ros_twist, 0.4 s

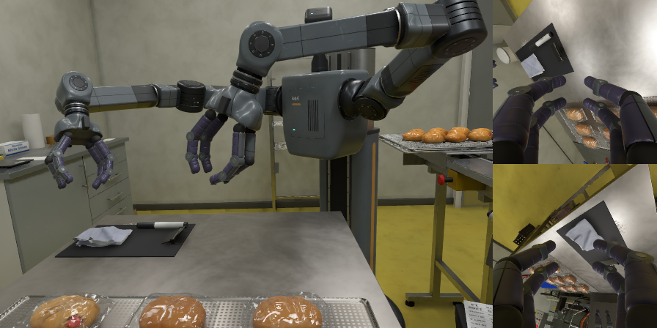R 870 -100 998, 16 47 -87, -96 -11 -24, 64, tips 22 -42 176, 22 41 176, -22 42 176, -22 -41 176. L 700 241 1038, 30 -30 -91, -28 88 -38, 30, tips 22 25 176, 22 -25 176, -22 -25 175, -22 25 175. Camera 1078 826 1192, -61 -76 -20, -77 63 -5

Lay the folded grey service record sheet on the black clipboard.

finished: true
